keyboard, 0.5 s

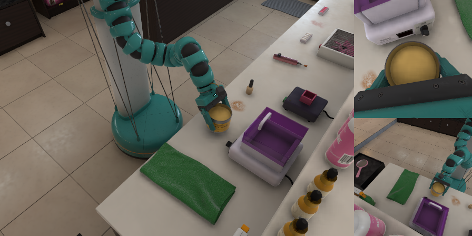R 158 760 641, 41 82 -41, -71 0 -71, 89. Camera 1683, -1 76 65, 100 1 0

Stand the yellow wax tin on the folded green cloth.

> a70 r14 s81 e8 x10
